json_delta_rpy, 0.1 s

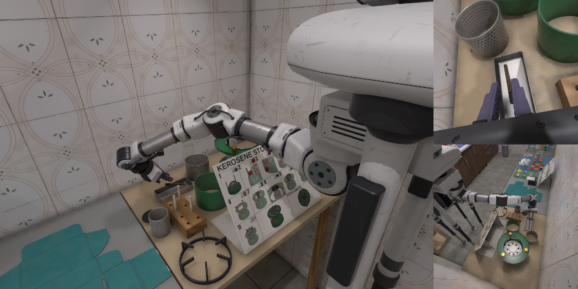R 846 145 91, 12 -67 -73, -99 -5 -12, 19. Base. Camera 21 462 671, 73 -51 -45, -59 -80 -5

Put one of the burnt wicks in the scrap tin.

{"arm": {"grip": 0.23}}
